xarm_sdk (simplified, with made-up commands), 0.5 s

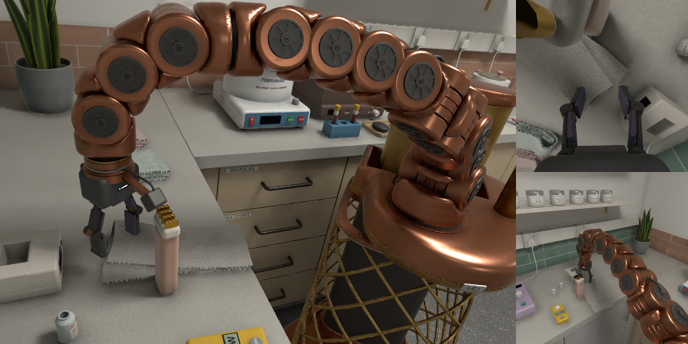R 492 -492 51, -2 0 -100, 99 -15 -2, 55. Camera 862 -147 472, -83 -27 -49, -38 92 13
arm.set_servo_cartesian([491.7, -492.4, 50.9, -178.8, 0.0, 81.2])
arm.set_gripper_position(488)

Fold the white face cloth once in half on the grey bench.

arm.set_servo_cartesian([490.7, -491.4, 21.1, -178.9, 0.0, 75.9])
arm.set_gripper_position(427)
